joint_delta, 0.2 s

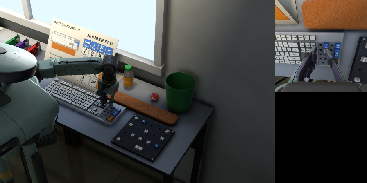R joints -64 93 82 115 -93 -100 -61, 659 71 856, -2 9 -100, 18 -98 -9, 28. Torso joints 621. Base. Camera -333 -977 2169, 57 50 -65, 66 -75 1

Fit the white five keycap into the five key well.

R501523506510480516487500 T497 B500500500
